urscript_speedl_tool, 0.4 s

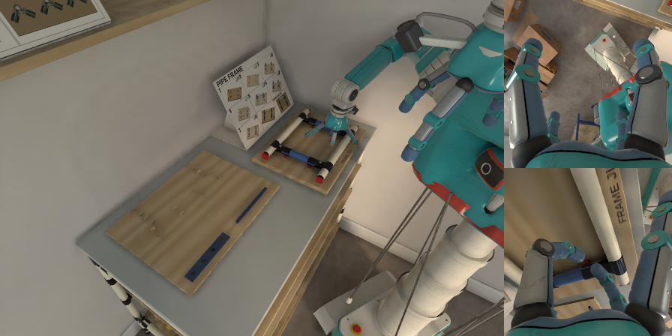R 302 716 882, -2 100 1, -22 1 -98, 15, tips 0 -14 111, 92 0 112, 0 14 111, -94 0 110. L 248 225 291, 1 100 0, -45 0 89, 126, tips 0 73 123, 73 0 123, 0 -73 123, -73 0 123. Base. Camera 1616, 0 70 72, 100 0 0

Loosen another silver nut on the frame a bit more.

speedl(in_tool([0.075, -0.231, 0.007, -0.02, -0.07, 1.95]), a=5) # right
rq_move(225) # right
set_thumb([0.000, 0.000, 0.000]) # right
set_index([0.006, 0.000, -0.007]) # right
set_middle([0.000, 0.000, 0.000]) # right
set_ring([-0.006, 0.000, -0.006]) # right
speedl(in_tool([0.000, 0.000, 0.000, 0.00, 0.00, 0.00]), a=5) # left
rq_move(0) # left
set_thumb([0.000, 0.000, 0.000]) # left
set_index([0.000, 0.000, 0.000]) # left
set_middle([0.000, 0.000, 0.000]) # left
set_ring([0.000, 0.000, 0.000]) # left
set_base([0.000, 0.000, 0.000])
